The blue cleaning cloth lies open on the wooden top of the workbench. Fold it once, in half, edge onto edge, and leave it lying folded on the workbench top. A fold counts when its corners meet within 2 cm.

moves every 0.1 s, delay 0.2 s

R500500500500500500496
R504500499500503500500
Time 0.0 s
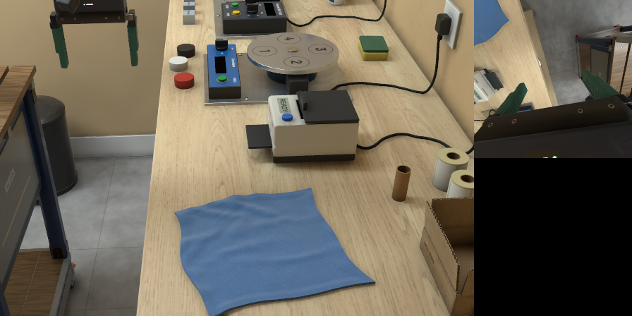C533 R434611500500600500400500495110e356503585

R512500497500507500491
R521500495500513500500
R529500494500519499488
R535500493500523499500
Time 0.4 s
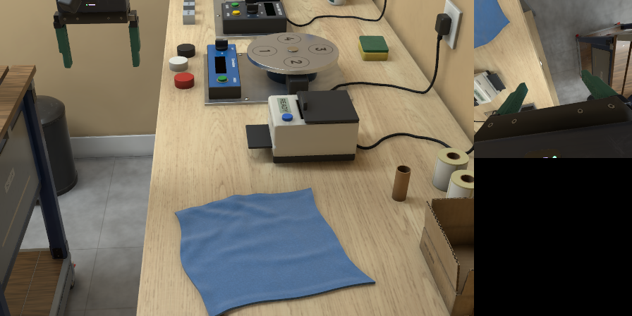C533 R437611499500600500400500501101e359505585

R537500493500524499494
R539500493500525499500
R539500492500525499494
R539500492501525499500
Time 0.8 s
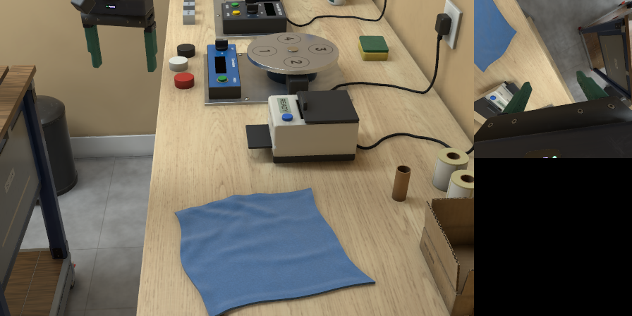C533 R448611497501600500404501527089e369510584

R539500491501524499494
R539500492500524499500
R539501492500525499494
R539501492500525499500
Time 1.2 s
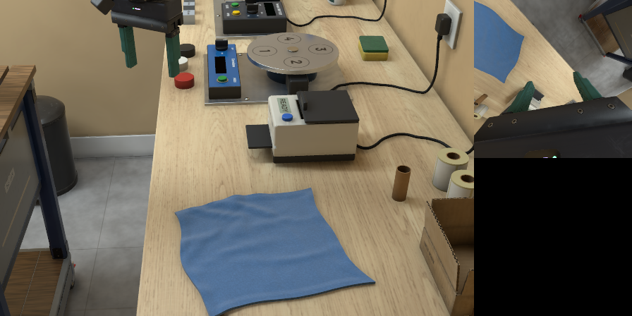C533 R460611494502600500415501552077e379516583

R539501492500525499494
R539501492500524499500
R538502492500524499494
R538502492500525499500
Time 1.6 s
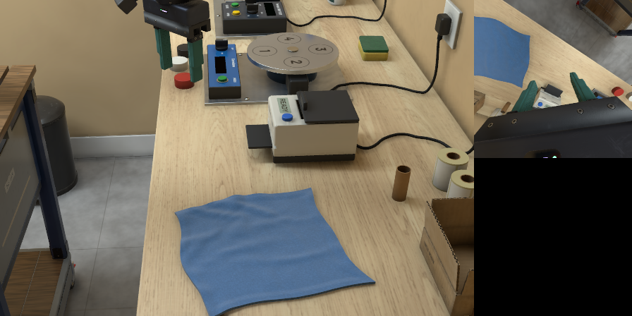C533 R473612491502600500433502574065e389524581

R538503492500525499495
R539503492500525499500
R538504492501525499494
R539504492501525499500
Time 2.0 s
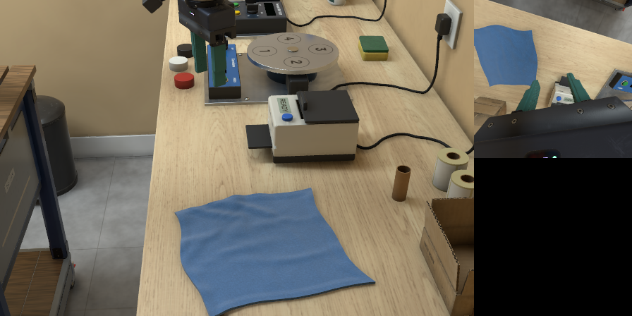C533 R485612488503600499456502590054e399534579

R538505492500524499494e528536489
R538506492500524499500e527537488
R538508492500524499494
R537510492500525499500
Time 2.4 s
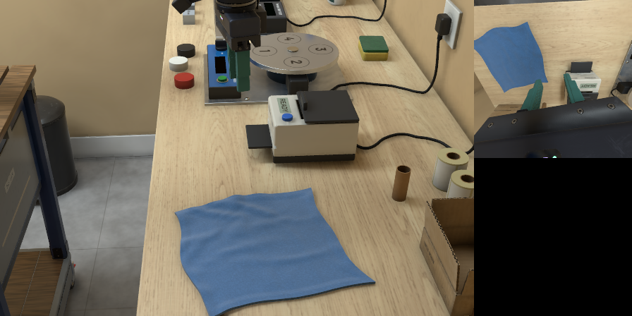C533 R498614485503600498482502598042e408545575

R537512492500525499494
R536514492500525499500
R534517492500525499500
R533521494500524498500
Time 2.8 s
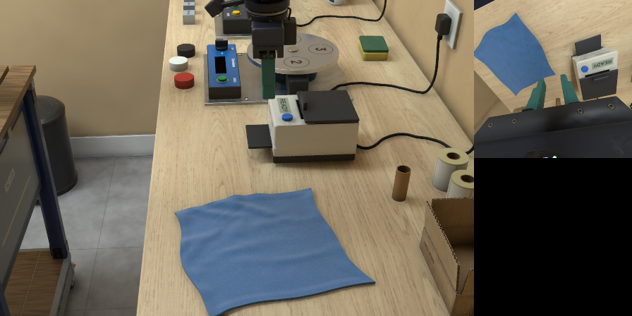C533 R508617482503600498507502600030e414555570

R530524494501524498500
R526528495501524498500
R523531495501525499497
R518534495500525499500
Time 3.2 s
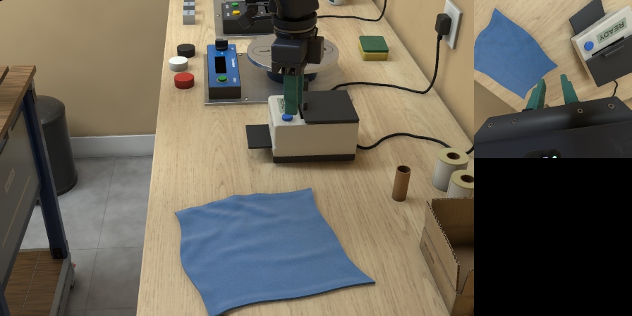C533 R519623480504600497533502594030e419568562

R515536497500525499500
R510537497500525499500
R507538498500525499500
R504535499500523499500
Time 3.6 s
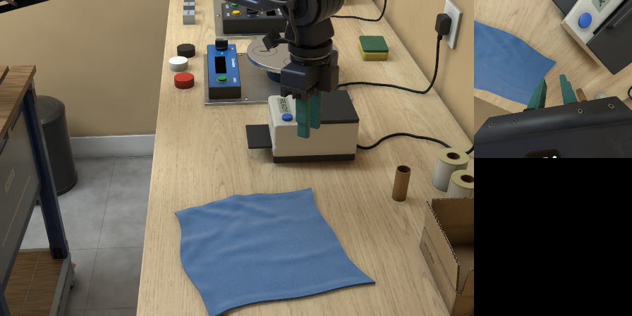C533 R524634478504600496558501581027e422580557

R503532500500519499500
R501522500500514499500
hold
hold
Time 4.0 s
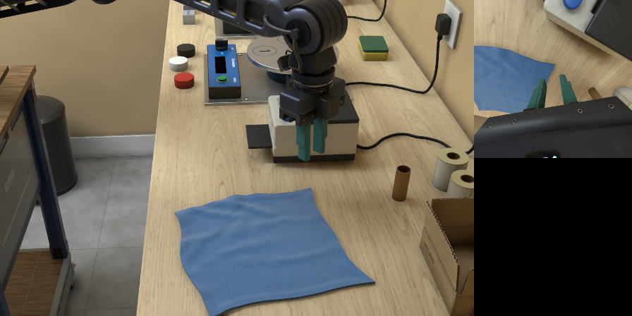C533 R526646478504600495578500563027e425586558

hold
hold
R501502500
R502514500501500501500
R503528500
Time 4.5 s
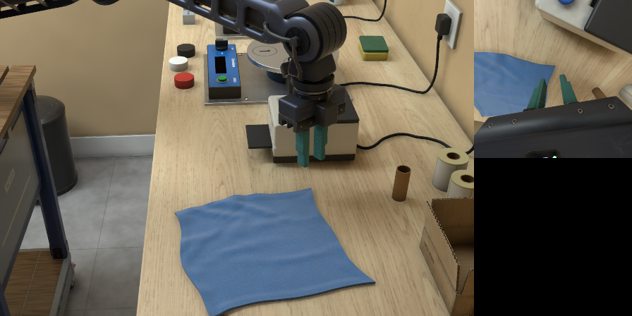C533 R526648478504600495580500561027e425587558

R503536500502500501500e506523497
R502534501502500501500
R501524501
hold
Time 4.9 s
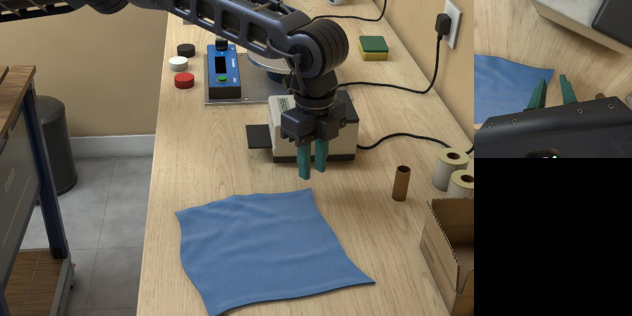C533 R527656478503600496580500561027e426591557

R500504500
hold
hold
hold
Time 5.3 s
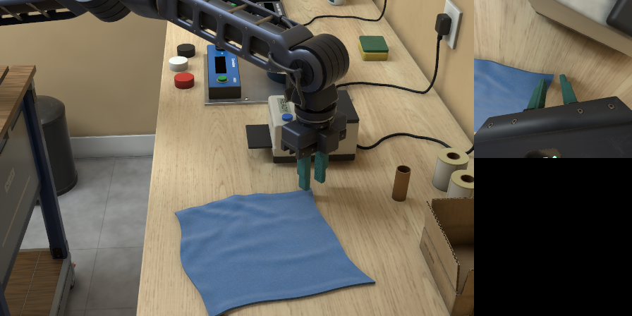C533 R527660478502600497580500561027e427595557

R499501500
R499502501
R499504501
R500506501
R500507500
R500508500
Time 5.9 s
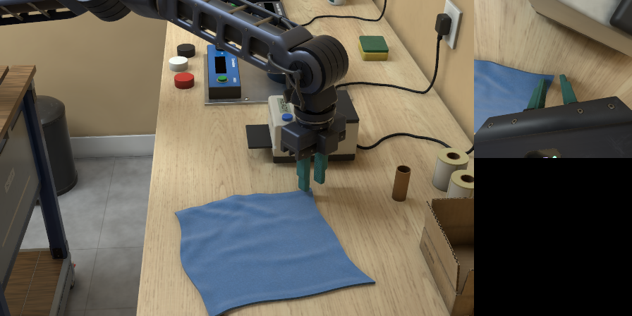C533 R527661478502600497580500561027e427595557

R500507500
R500508500
R500507500
R500500500
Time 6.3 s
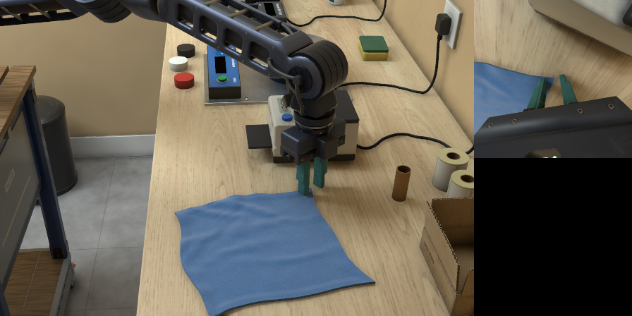C533 R527664478502600497580500561027e428596557

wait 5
R500501500
R500502500500500500494
R499502499
R497502498500500500487
R496502498
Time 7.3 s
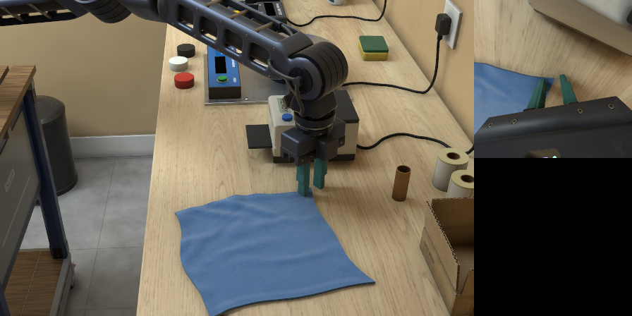C533 R527664478502600497580500561027e428596557

R496502497500500500489
R497502497
R496502497500500500495
R495502496
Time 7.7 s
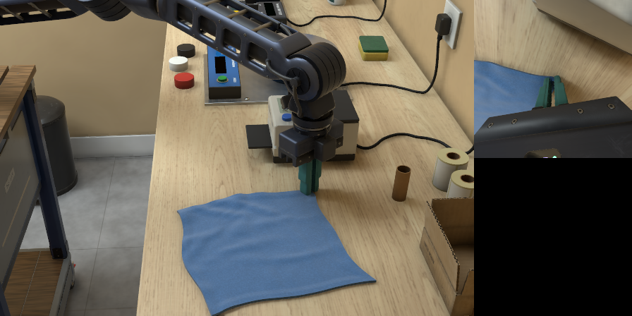C533 R526664477502600497579500561008e427595558

R496502497
hold
hold
hold
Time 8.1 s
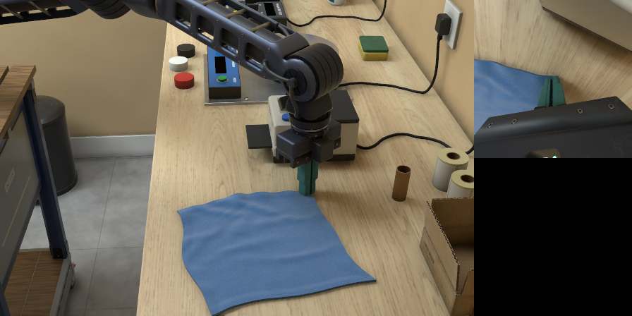C533 R525664477502600497579500561003e427594558

R497491499
R495478498
R490463497
R484453495
R476452493501500501500
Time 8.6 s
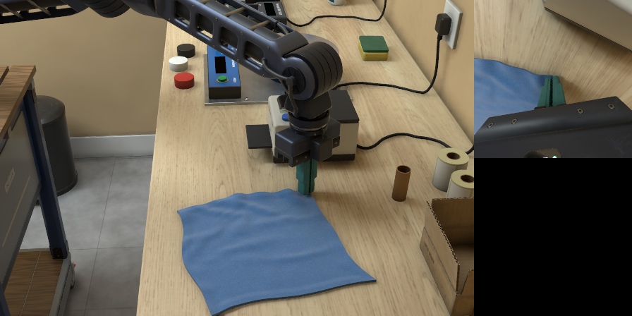C533 R524661476502600497579500561002e426590558

R469453491
R462459489
R456464489e487457517
R451472488
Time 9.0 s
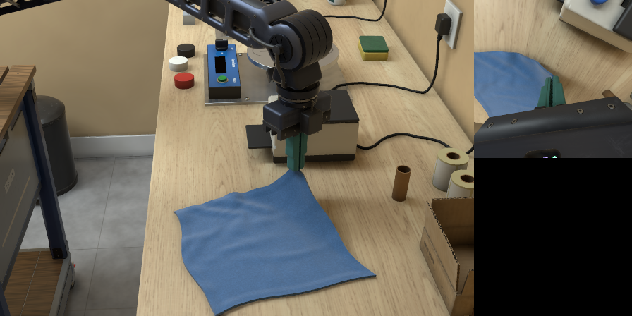C533 R516646474502600498579500561002e423577561

R449480488500500501500
R449488488
R453494489501500501500
R467498494
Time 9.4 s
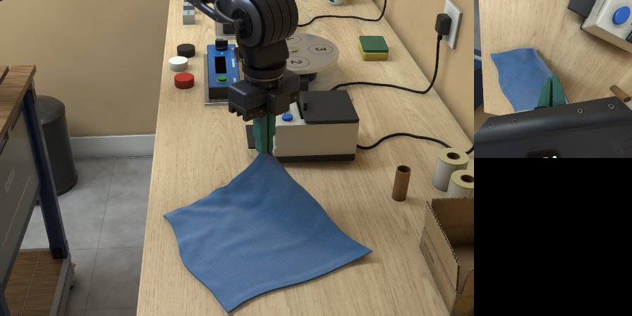C533 R501637471502600498579500561002e418564567

hold
R494500500500500501500
hold
hold
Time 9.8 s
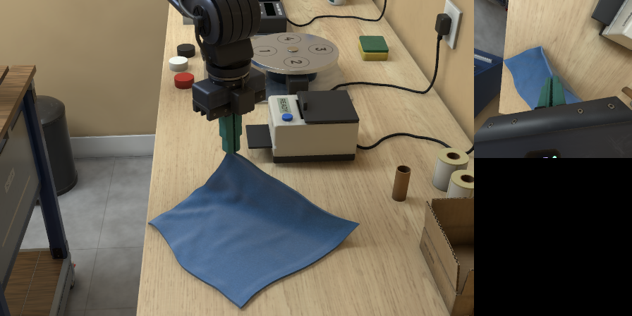C533 R490636469501600499579500561002e416558569

hold
hold
hold
R510503507499501498500
R522506515499502496500
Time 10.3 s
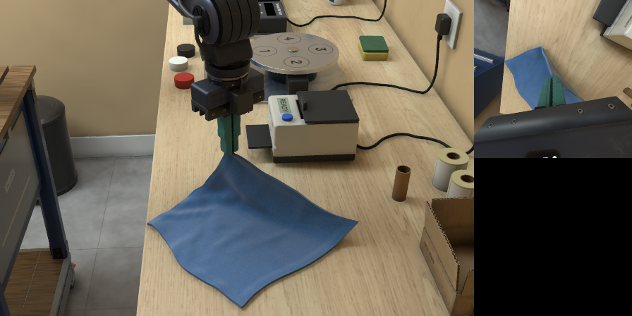C533 R490636469501600499579500561002e416559569

R536510523498503495500
R545513525497503494500
R551515524497504493500e514521511
R554515520497504492500e515525507
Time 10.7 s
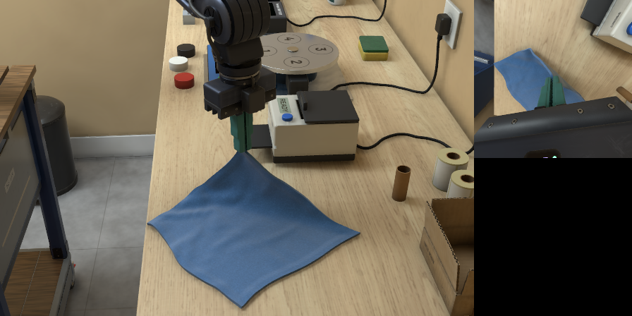C533 R498638473504600497581498559002e417560571

R556515514497504492500e516530500
R558515509497504492500e515535492
R559515503497504492500e514540483
R557513497497504492500e513545475
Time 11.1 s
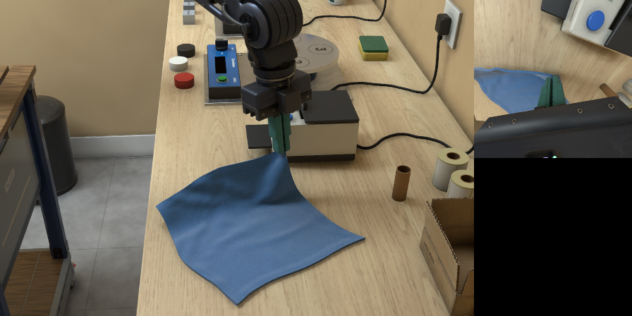C533 R515643479512599493583494556002e422567573

R551509491497504492500
R542506489498503493500
R526503490
hold
